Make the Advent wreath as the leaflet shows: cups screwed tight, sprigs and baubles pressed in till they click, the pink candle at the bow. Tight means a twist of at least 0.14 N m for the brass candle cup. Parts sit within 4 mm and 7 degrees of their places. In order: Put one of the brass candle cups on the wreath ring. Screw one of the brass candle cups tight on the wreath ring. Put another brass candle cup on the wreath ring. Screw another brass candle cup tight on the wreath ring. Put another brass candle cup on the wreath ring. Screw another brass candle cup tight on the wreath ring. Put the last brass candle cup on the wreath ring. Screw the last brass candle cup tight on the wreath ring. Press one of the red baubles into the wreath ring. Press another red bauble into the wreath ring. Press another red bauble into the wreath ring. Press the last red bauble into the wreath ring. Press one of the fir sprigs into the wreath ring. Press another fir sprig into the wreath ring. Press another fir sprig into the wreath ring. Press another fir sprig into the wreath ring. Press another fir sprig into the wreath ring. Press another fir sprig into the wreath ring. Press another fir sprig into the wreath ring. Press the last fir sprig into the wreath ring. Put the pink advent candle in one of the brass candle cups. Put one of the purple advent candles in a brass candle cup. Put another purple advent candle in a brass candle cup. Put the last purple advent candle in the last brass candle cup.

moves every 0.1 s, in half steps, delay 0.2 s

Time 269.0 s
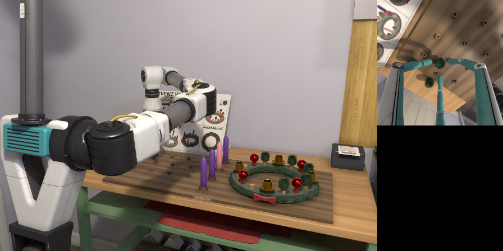C515 R462609586500600499478499402051t500468699i527516699m472516699e508548512

hold
R496512498
R496534498
R496548498
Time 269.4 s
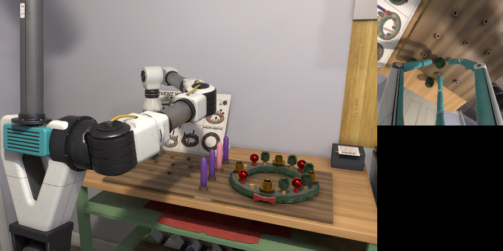C515 R461609587499600500478499402051t500468699i527516699m472516699e508548512

R496544498
R496528498
hold
hold
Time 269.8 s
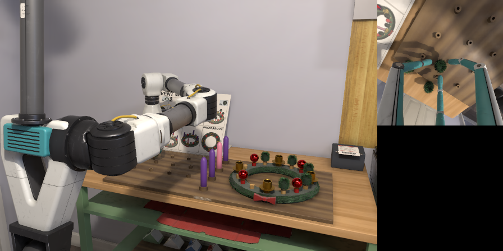C515 R461617587499600499478499402051t500468699i527516699m472516699e509551512

hold
R498498499
Rt500505500i495497500m505497500
Ri492495500m509495500
Rt500505500i496497500m504497500
Rt500505500i496498500m504498500
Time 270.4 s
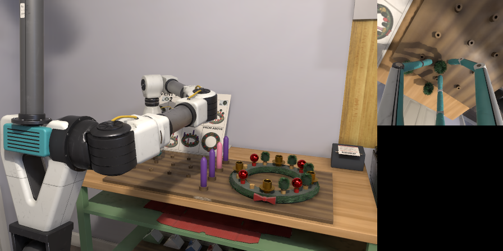C515 R461618587499600500478499402048t500470699i526516699m474515699e509552512

Rt500501500i499499500
Rt500507498i489493497m511493497
Rt500515495i480488493m520488493
Rt500519493i475486490m524486490
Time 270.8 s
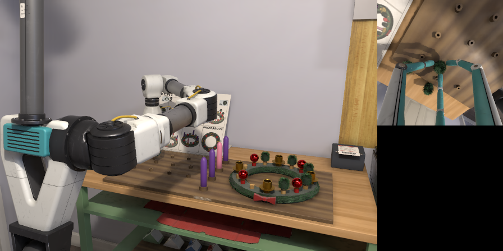C515 R461618587499600500478499402037t500475700i521513700m479513700e509552512

Rt500518494
hold
Rm524485491
hold
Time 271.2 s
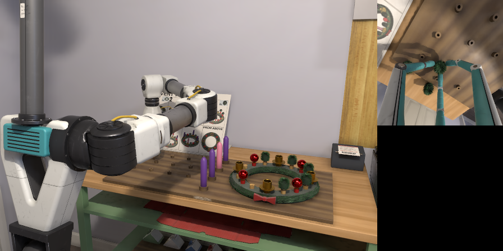C515 R461618587499600500478499402033t500477698i519512699m481512699e509552512

hold
R498474499502500501500
R503448497
R532422485
R568414469501500503500
R603416458
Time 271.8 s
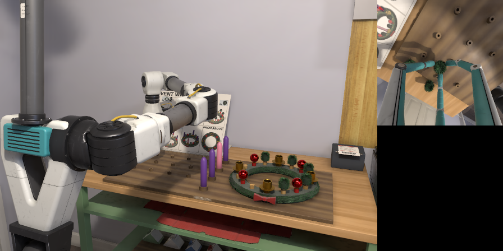C515 R462613586499600500478500402033t500477698i519512699m481512699e509551512

R624422449502498505500e579468428
R631428447501498503500
R634432446
R633438444
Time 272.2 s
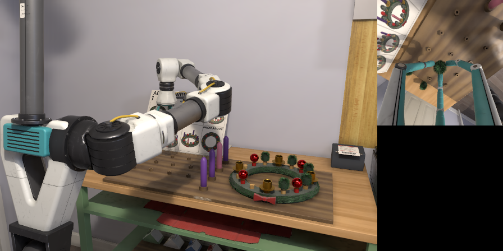C515 R479599579497600502478501402033t500477698i519512699m481512699e519545503

R632442439t500516496
R633446437
R635450438498498499500
R639458440e540476423
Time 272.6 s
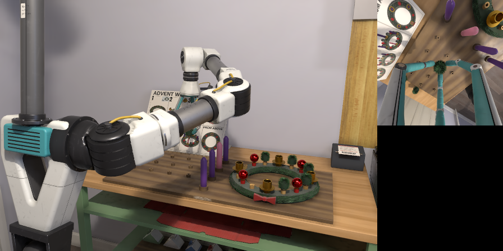C515 R503589569496600502479501402033t500476698i519512699m481511699e531541489

R640468438e536482426
R641484439501498498500e536490428
R636508441
R627546448
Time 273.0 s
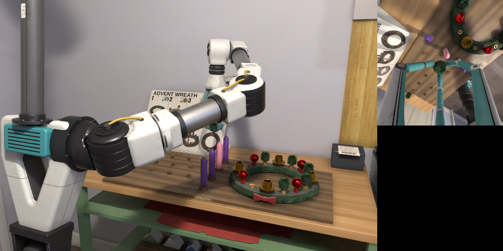C515 R527582558496600501480500402033t500476698i519512699m481511699e538538475

R607580455
R578602467i477485491m524487490
R547604480
R522588489
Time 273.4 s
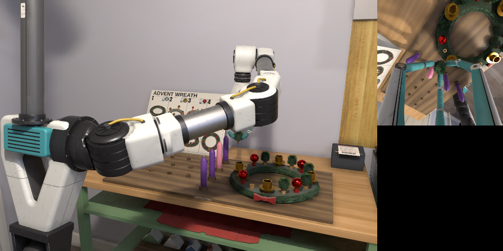C515 R548591549496600502480501402033t500476698i519512699m481511699e544541464

R506566496
R501538498
hold
hold
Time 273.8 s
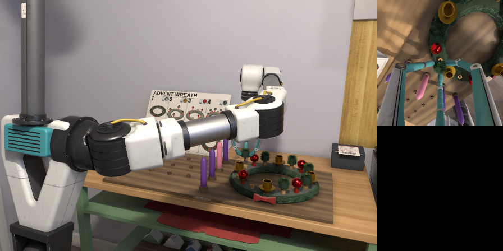C515 R553606547496600501480501402033t500476699i520511699m481511699e547549459

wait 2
R496498498
R498500499
R497504501i476487491m523486491
R497506501
R497508501
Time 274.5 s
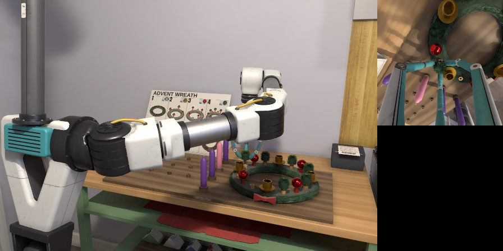C515 R553608548497600502480501402033t500476699i520511699m481511699e547550459

R498508499
R498508499
R499508497
R498510499
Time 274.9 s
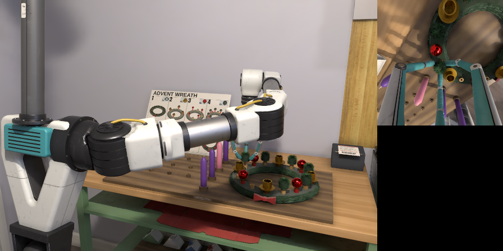C515 R553609548497600501480501402033t500476699i520511699m481511699e547550459

R498510499
R498510499
R498510499
R497508501
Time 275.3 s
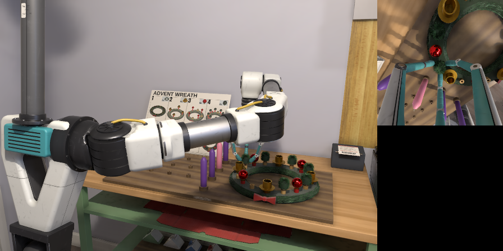C515 R554612548497600501480501402033t500476699i520511699m481511699e547551459

R498498499
hold
hold
hold
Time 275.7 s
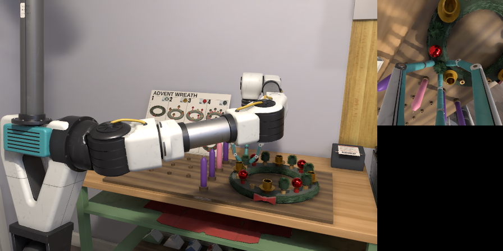C515 R554612548497600502480501402033t500476698i519512699m481511699e547552459

Ri477485491m523485491
hold
Rt500515496i478486491m522486491
Rt500507498i489493496m511493496
R496498500t500500499i500501500m500501500
Rt500499500i501501500m499501500
Rt500498500i501500500m499500500
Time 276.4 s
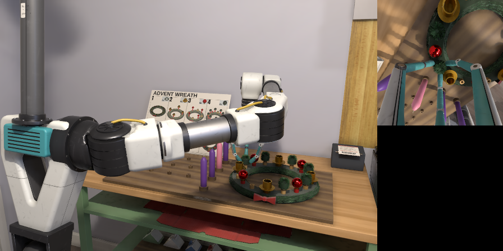C515 R554612548497600501480501402034t500476698i520512699m480512699e547552459

R496496498500498500500t500498500i501500500m499500500
Rt500497500i502501500m498501500
Rt500496501i506503500m494503500
Rt500496501
hold
